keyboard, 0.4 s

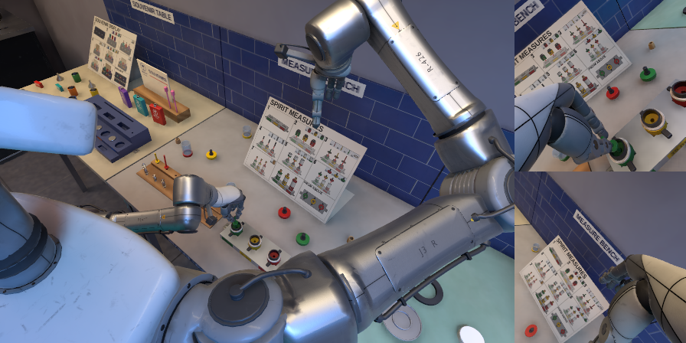R 145 392 589, 0 100 0, 35 0 93, 104, tips 9 -10 133, 25 112 135, 7 113 135, -11 113 131. L -66 785 564, 5 100 4, -77 6 -63, 0, tips 17 -40 135, 18 -58 136, 7 -47 76, -11 -44 67. Base. Camera 892, 0 72 70, 100 -1 0

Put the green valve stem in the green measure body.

L> d1 f7 w2
